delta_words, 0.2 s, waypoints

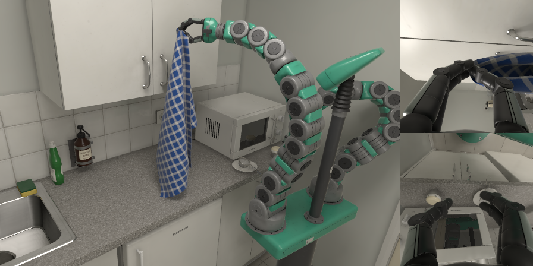R 507 676 1466, -29 94 18, -66 -6 -75, 50, tips 0 -34 146, 12 33 147, -12 33 147. L -61 110 1281, -93 0 38, 0 100 1, 0, tips 0 13 144, 12 6 144, -12 0 146. Camera 870, 2 40 92, 100 -5 0

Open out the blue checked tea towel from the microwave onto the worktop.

R left 25 up 2 near 18 tipleft 1t500500500i500500500m500500500 L right 0 tipright 1 open 1t500491496i500506497m500509495
